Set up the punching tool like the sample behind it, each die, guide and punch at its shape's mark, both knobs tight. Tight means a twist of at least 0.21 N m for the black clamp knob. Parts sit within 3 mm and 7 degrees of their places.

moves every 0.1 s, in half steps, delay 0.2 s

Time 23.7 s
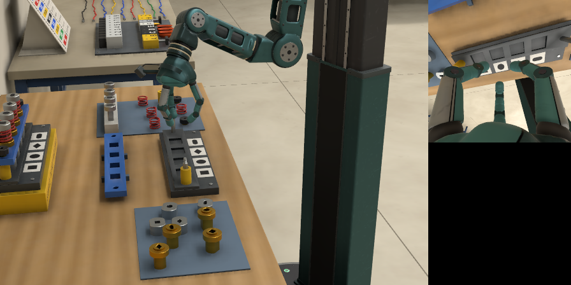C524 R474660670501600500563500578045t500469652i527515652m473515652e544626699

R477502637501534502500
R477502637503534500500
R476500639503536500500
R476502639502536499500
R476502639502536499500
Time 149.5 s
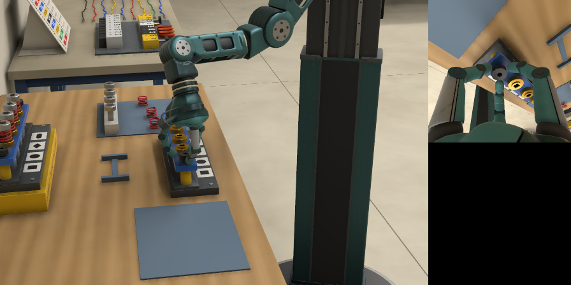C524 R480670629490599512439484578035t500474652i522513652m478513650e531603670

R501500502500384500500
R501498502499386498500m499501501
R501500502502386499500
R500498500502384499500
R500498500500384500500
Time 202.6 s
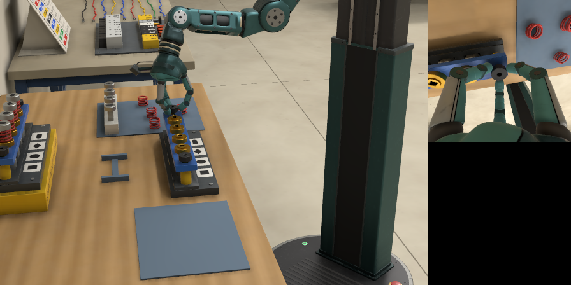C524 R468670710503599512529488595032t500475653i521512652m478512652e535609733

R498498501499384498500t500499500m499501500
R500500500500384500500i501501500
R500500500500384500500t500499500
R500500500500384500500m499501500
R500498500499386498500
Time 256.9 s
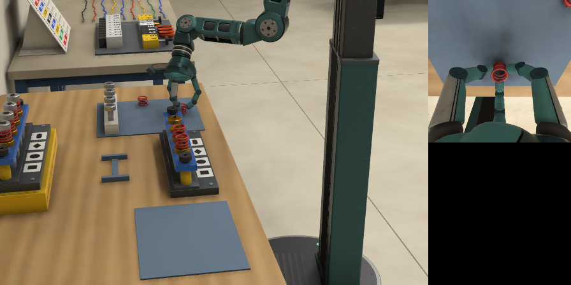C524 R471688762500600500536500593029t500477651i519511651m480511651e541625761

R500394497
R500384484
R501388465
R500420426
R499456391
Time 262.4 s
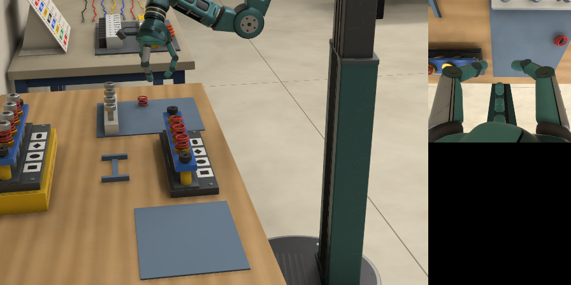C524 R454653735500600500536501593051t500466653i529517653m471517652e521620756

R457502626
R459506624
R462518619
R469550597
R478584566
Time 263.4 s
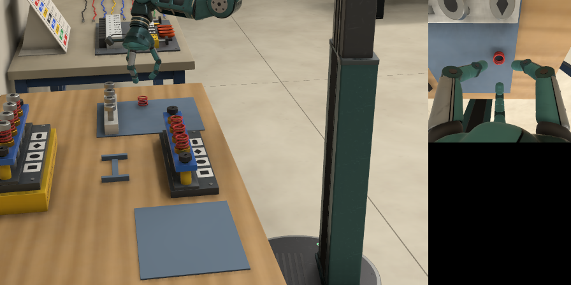C524 R438676782501600500536500593051t500466653i529517653m471517652e505610776

R500516500
R500506500
R502502499
hold
hold
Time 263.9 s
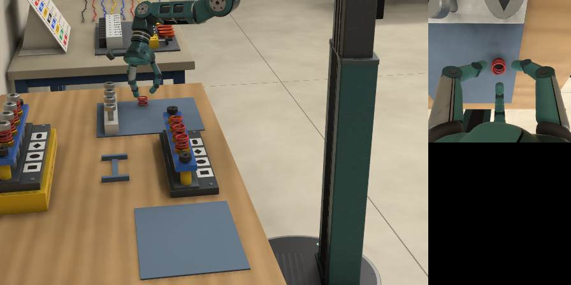C524 R438683782500600500536500593051t500466653i529517653m471517652e505609776

R503512497t500503500i497498500m502499500
R505526496t500505500i495497500m504497500
R505534496t500505500
R502530499t500505500i496497500m504497500
R500518500t500503499i497498499m503498499
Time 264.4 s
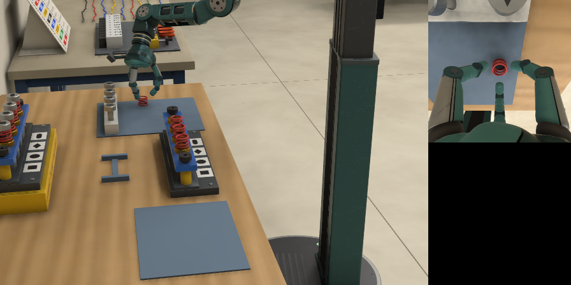C524 R439686782500600500536500593044t500470653i526515653m474515652e504609776

Rt500506498i493496497m507496497
Rt500501500i499499500m501499500
Rt500503499i496498499m503498499
Rt500505498i493496497m507496497
Rt500508497i490494496m509495496
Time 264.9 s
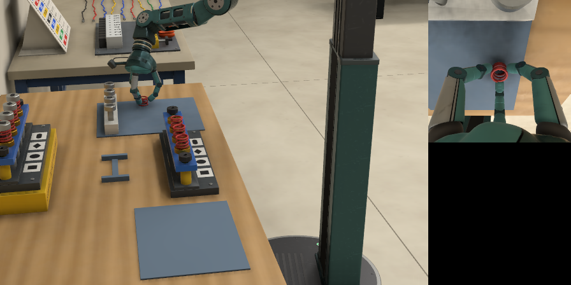C524 R439689782500600500536500593033t500475652i521512652m478512651e503608776

R500496500i492495497
R500482500
R500460500t500506498
R500428500
R502402499
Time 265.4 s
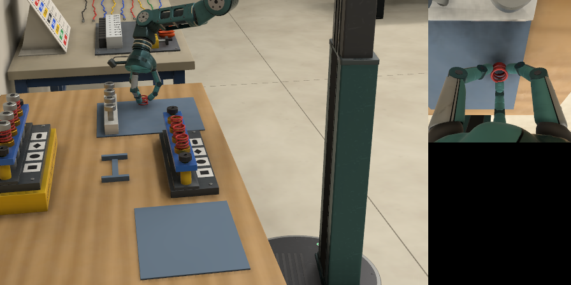C524 R439687782500600500536500593029t500477651i519511651m480511651e505610775

R505386490
R511388475
R521416438
R533450403
R541478381
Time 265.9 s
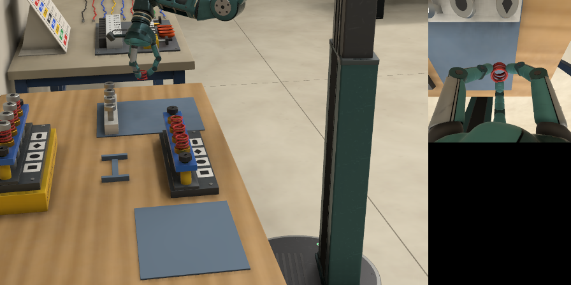C524 R440662779499600500536500593029t500477651i519511651m480511651e510613772

R543488377
R544494376
R544496379
R542498380
R542498380
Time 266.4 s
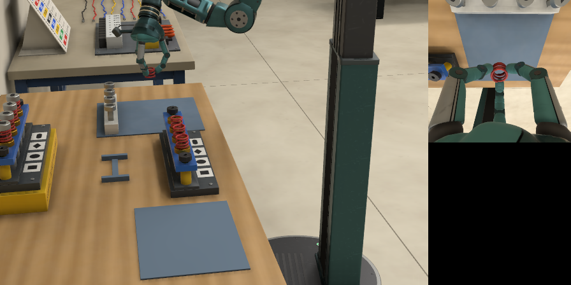C524 R451657749500600501536499593029t500477651i519511651m480511651e521620759

R542496380
R542496380
R544498379
R542500380
R537510390
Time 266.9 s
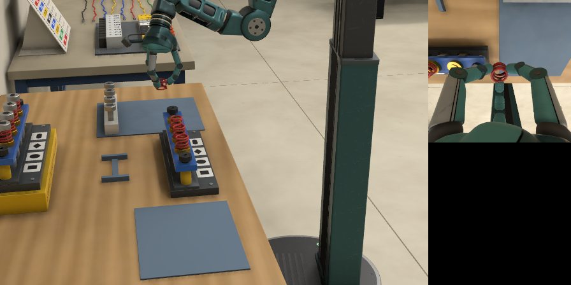C524 R462656718500600501536499593029t500477651i519511651m480511651e528622750

R532520405
R524530435
R513534466
R505528488
R500516497
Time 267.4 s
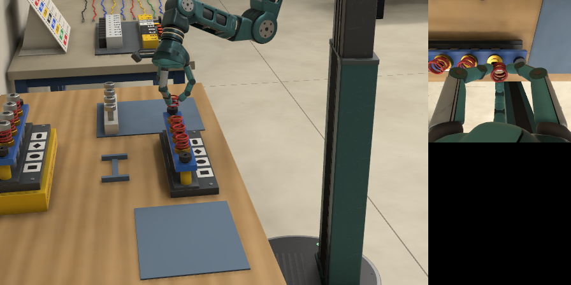C524 R470661695500600501536499593029t500477651i519511651m480511651e530622744

hold
R498504501
R500502500
hold
hold
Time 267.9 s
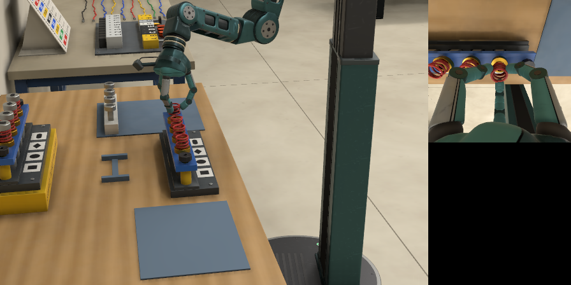C524 R470664694500600500536500593029t500477651i519511651m480511651e531622744

hold
R498502501
R498504501
R500508500
R500512500i491495496m507496498
R501514502
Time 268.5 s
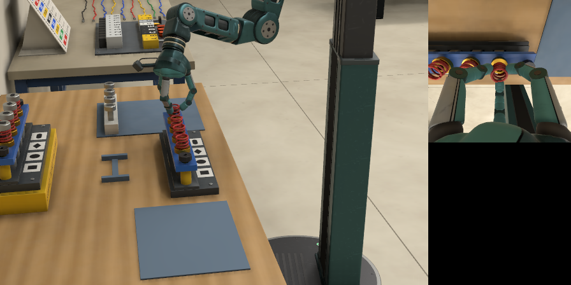C524 R470665694500600500536500593029t500477651i519511651m480511651e531622744

R500510500
R500504500500500503500
hold
hold
hold
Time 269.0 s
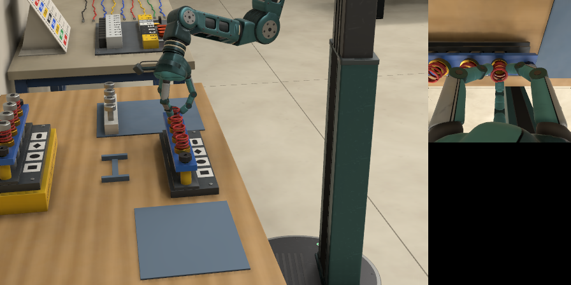C524 R470667694499600500536500593029t500477651i519511651m480511651e532623745

R500500500t500503499i496498498m504498499
Rt500499500i499500500m501500500
R500498500i501500500m499500500
R500494500t500499500i501501500m498501500
R500476500t500498500i502501500m498501500
R495456504499504498500t500497500i502501500m498501500
R470446520499516498500t500492500i508504500m493504500
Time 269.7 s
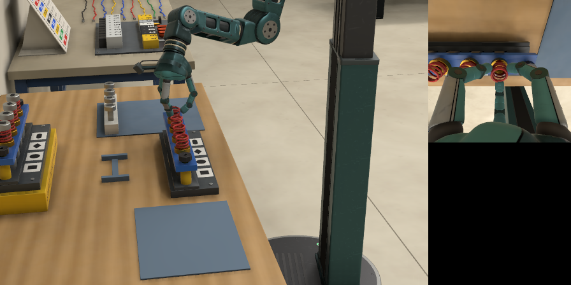C524 R470665694499600500536500593033t500475652i521512652m478513652e532623745

R443448541502530499500t500493501i508504501m493504501
R419462556502542499500t500494501
R411482562500548497500m497502501
R407496566499550498500i502501500
R408500568500548500500
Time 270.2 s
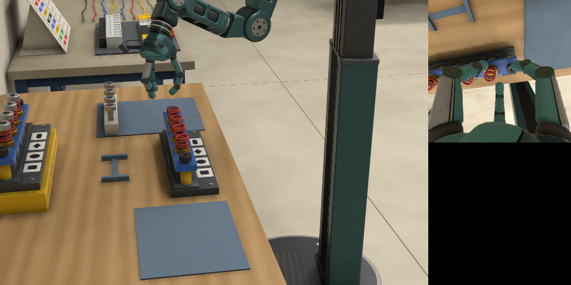C524 R458655702500600500556500583050t500466652i529517652m471517652e525620744

R406500569500548503500
R402500570500548506500
R402508570498546513500
R405518567496540517500
R431546551499528508500
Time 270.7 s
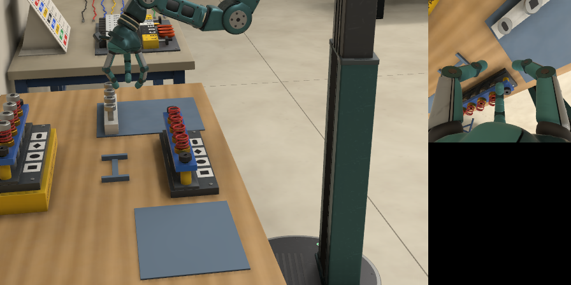C524 R431655722498600498588503548052t500466653i530517652m470517653e510614747

R458566531502516496500
R481568511504506489500
R493552501504502492500
R500532497502500496500
R502516499
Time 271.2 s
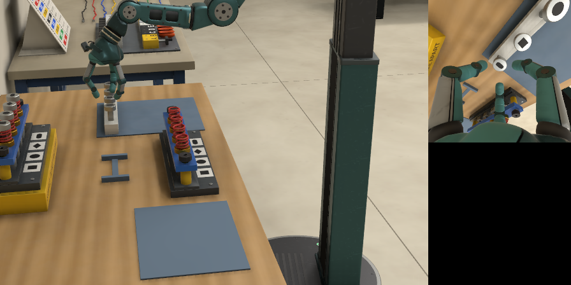C524 R420668729500600500594500535052t500466653i530517652m470517653e502609748

hold
hold
hold
hold
R503514500500498500500t500505500i496498500m505497500
R504526499
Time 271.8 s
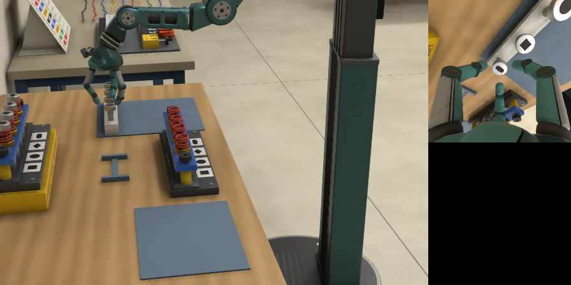C524 R420670729500600500594500535052t500466653i530517652m470517653e502609748

R506532500t500505500i496498500m505497500
R503528500501500502500t500504500i496498500m504498500
R500518500t500501500i499499500m501499500
Rt500504499i496497499m505497498
Rt500501500i498499500m501500500
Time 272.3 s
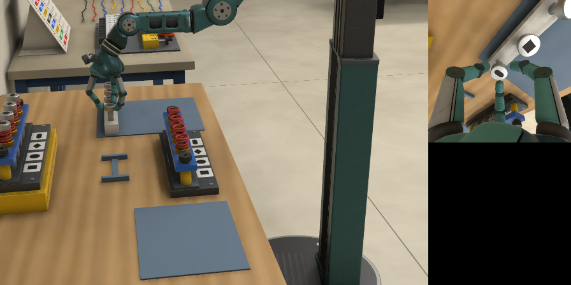C524 R421676729500600500593500536039t500472653i525515652m476514653e502609748

Rt500502499i498499499m503498499
Rt500502501i499499501m501499501
Rt500504500i497498500m504498500
Rt500504500
Rt500501500i496498500m502499500
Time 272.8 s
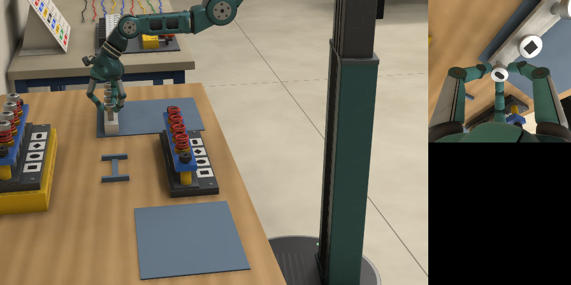C524 R421677729500600500593500536032t500476653i522513652m480512653e502609748

Rt500504499i496497499m505497498
Rt500508497i491495496m510494495
R500496500t500512495i487492493m514492493
R500478500498500501500
R500452500498500507500
R501426502496500517500
R504408502495498525500
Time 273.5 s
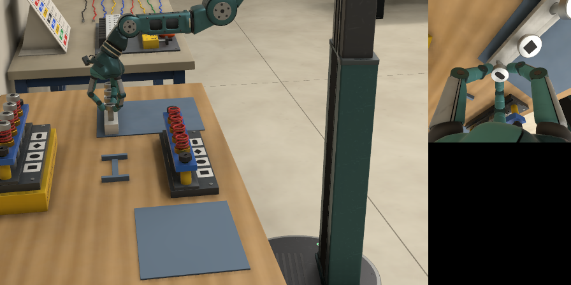C524 R421674729499600500593501536029t500478652i520512652m481511652e503610748

R504394499497492518500
R509394495501482504500
R520416483505470490500
R535446470506460482500
R546468461506454482500
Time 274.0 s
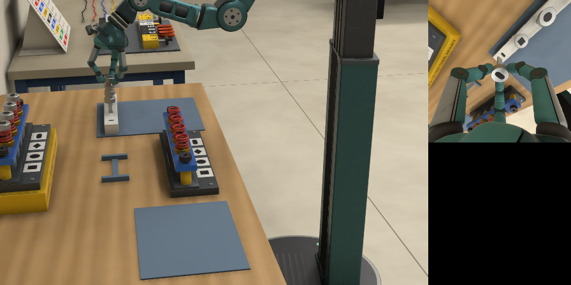C524 R422650729487599497589513543028t500478652i520512652m481511652e507613749

R549478461505452485500
R550484463505452490500
R550486463502452493500
R550490466500452497500
R547492466499450498500
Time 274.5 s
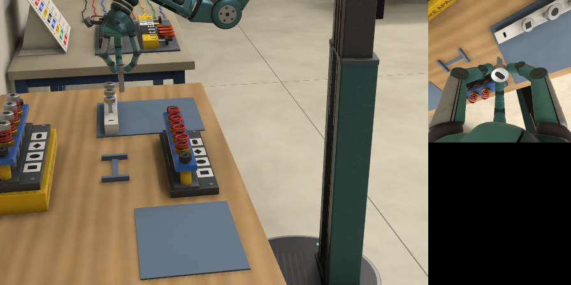C524 R434643720499600500566500575028t500478652i520512652m481511652e506612746

R545492467499450498500
R547492468499452498500
R548492467500452500500
R550492466500452500500
R550490466500452500500
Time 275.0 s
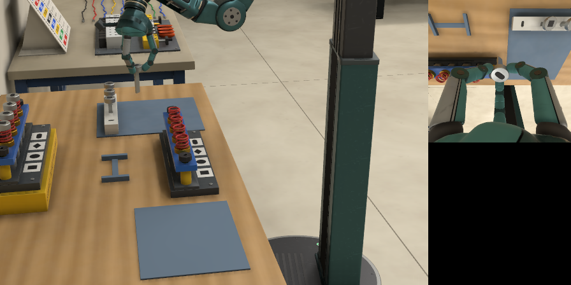C524 R447641711500600500528500596028t500478652i520512652m481511652e509613744

R551490464498452501500
R554492462498452504500
R557496459498452504500
R559502458497456503500
R557510459498462501500
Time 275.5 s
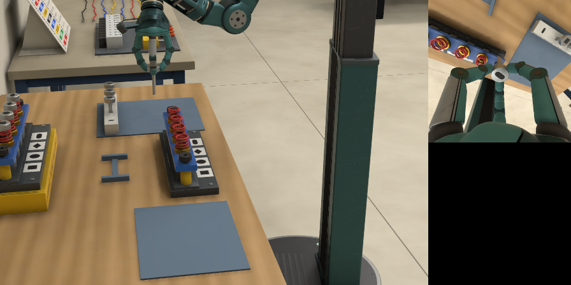C524 R460639702497600499485501599028t500478652i520512652m481511652e513615741

R544518471502478496500
R523522483506492492500
R508518494
R502512499502500496500
R500506500
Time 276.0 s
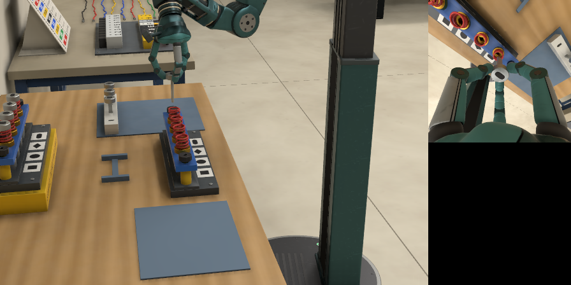C524 R470643694499600500464500593028t500478652i520512652m481511652e516616738

hold
R500500500
hold
hold
R500500500
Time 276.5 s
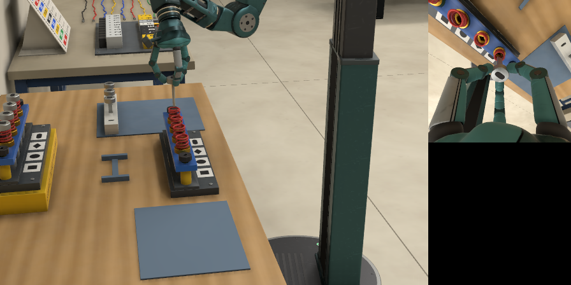C524 R470645694500600500464500593028t500478652i520512652m481511652e516616738

R502500499
R502504499500500503500
R502508499
R500510500
R500510500
R500510500
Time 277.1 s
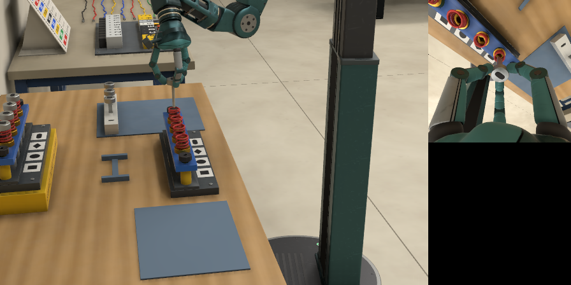C524 R470646694499600500464500593028t500478652i520512652m481511652e517616739

R500512500
R501512502
R501510502
R500510500
R500510500
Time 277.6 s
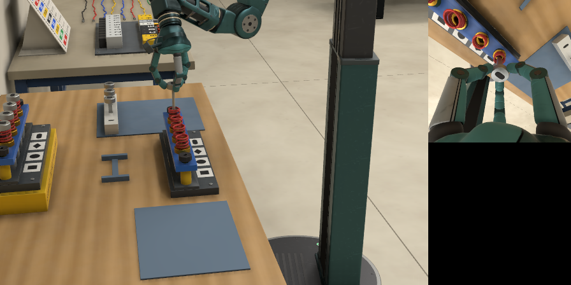C524 R471649694499600500464500593028t500478652i520512652m481511652e518617739

R500510500
R500510500
R500510500
R500510500
R500510500
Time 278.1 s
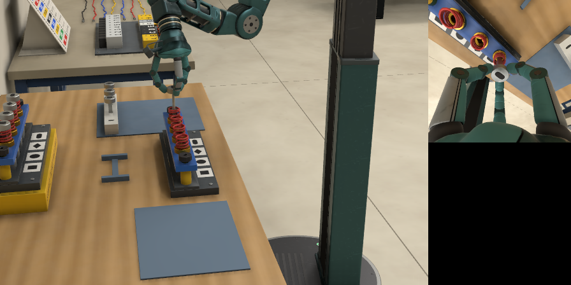C524 R470652694499600500464500593028t500478652i520512652m481511652e519617740

R500510500
R501510502
R501512502
R500512500
R500510500
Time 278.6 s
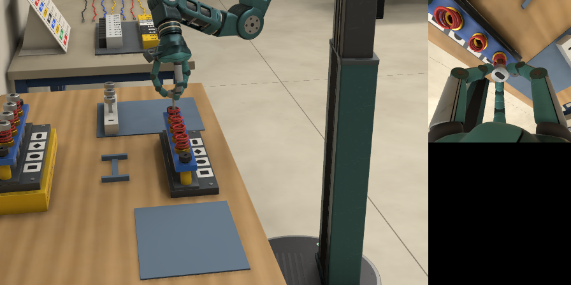C524 R471655694499600500464500593028t500478652i520512652m481511652e520618740

R500510500
R500510500
R500510500
R500510500
R500510500
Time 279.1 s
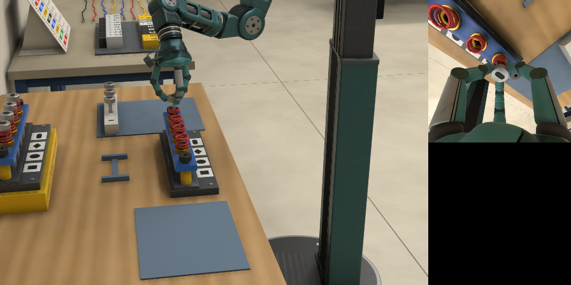C524 R470658694499600500464500593028t500478652i520512652m481511652e521618740

R500510500
R500510500
R500510500
R500510500
R500512500
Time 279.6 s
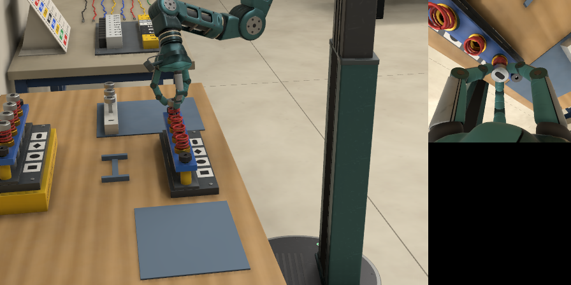C524 R470661694499600500464500593028t500478652i520512652m481511652e521618741

R500508500
R500504500
hold
hold
R500500500t500505498i493497497m507496497
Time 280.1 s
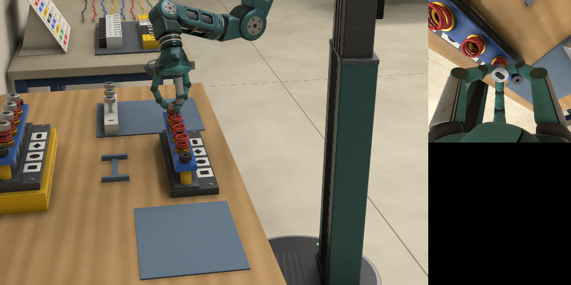C524 R470663694499600500464500593029t500477652i521512652m481511652e521619741

Rt500500501i499500500m501500500
R500498500t500499500i501500500m499500500
R500494500t500499500i501501500m499501500
R500476500t500498499i502501499m498501499
R497456505500504500500t500497500i502501500m498501500
R481442530499520498500t500492500i507504500m492504500
R463442555499534498500t500491500m492505500
R448458575502544499500i505503500m493504500
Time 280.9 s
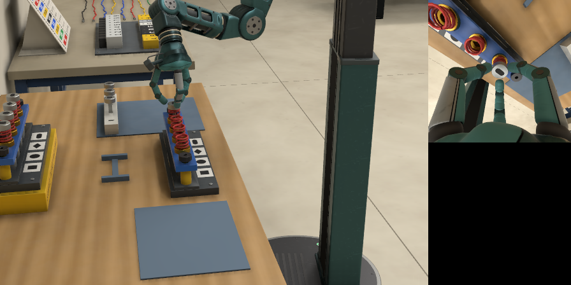C524 R470657695499600500466500594036t500473652i524514652m478513652e520618741

R444480582502548499500
R445494583500550500500
R450498577500548500500
R452500573500548500500
R453500569500548500500
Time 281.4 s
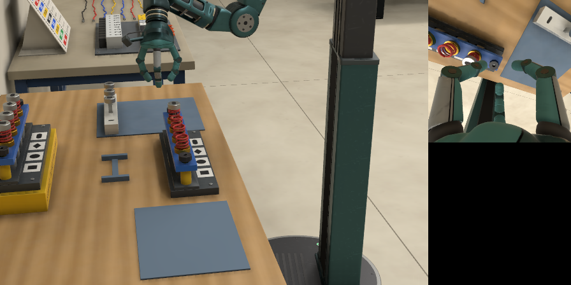C524 R458649712500600499501501600052t500465652i530517652m470517652e517618747

R453500569501550502500
R455500567503550500500
R455500567502548499500
R455500567500548500500
R455500567501548502500
